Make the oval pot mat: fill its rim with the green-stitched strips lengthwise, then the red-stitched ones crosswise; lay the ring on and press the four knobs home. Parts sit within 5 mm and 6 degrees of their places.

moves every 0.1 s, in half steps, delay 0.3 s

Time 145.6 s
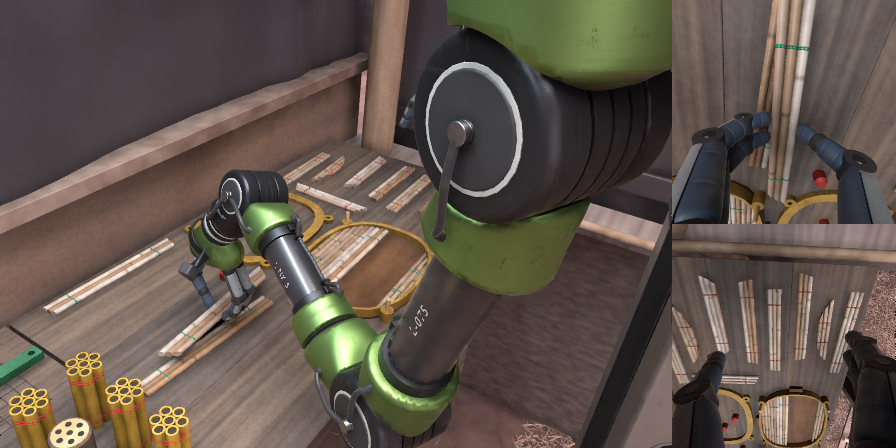C532 R564631562500600499590500456126t500425646i512574647m488574647e581620481 L463662439500600501412499548027t500522645i512478646m488478646e521628358

L529500487
L529498487
L529498487
L527498488
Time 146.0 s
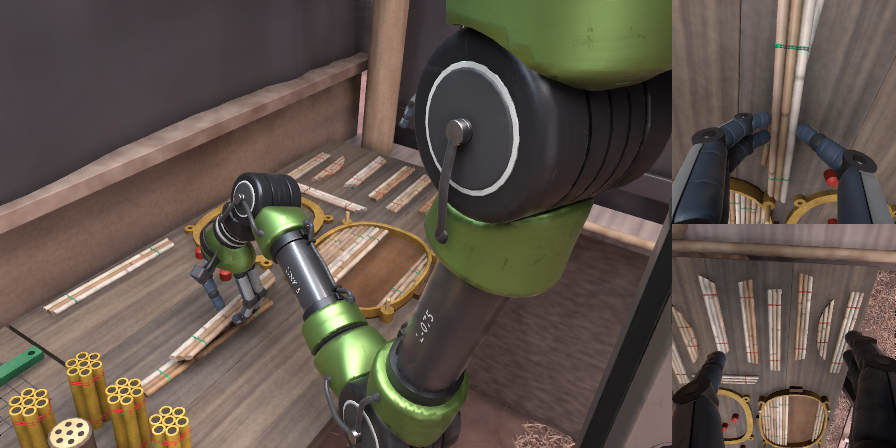C532 R564631562500600499590500456126t500425646i512574647m488574647e581620481 L467662437500600501413499549027t500522645i512478646m488478646e524629356

L524498488
L522498491
L517500492
L513500493t500499500i500501500m500501500
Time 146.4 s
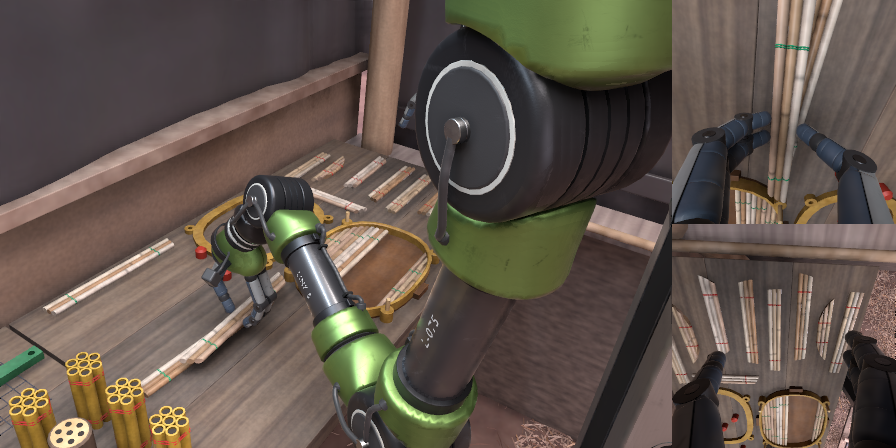C532 R564631562500600499590500456126t500425646i512574647m488574647e581620481 L472662436499600501413499549027t500522645i512478646m488478646e526629353

L509500495i500501500m500501500
Lt500501501i500499501m500499501
Lt500499500i500501500m500501500
Lt500500501i500501501m500501501
